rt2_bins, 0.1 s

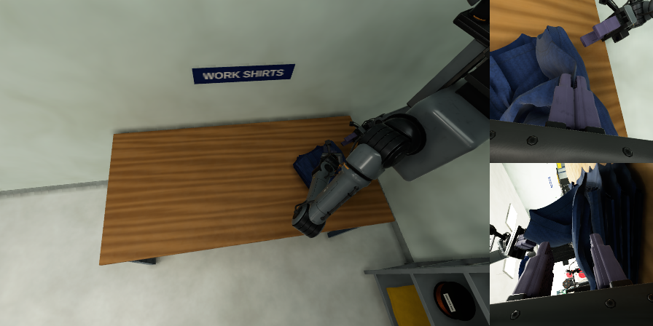R 255 -195 114, 0 99 -10, -2 -10 -99, 45. L 200 3 214, 29 -72 -63, -64 -64 44, 5. Base. Camera -28 792 1271, 35 -28 -89, -50 -86 8

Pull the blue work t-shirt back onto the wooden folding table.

0 127 128 127 128 128 128 134 128 128 128 128 128 128 239 128 128 128
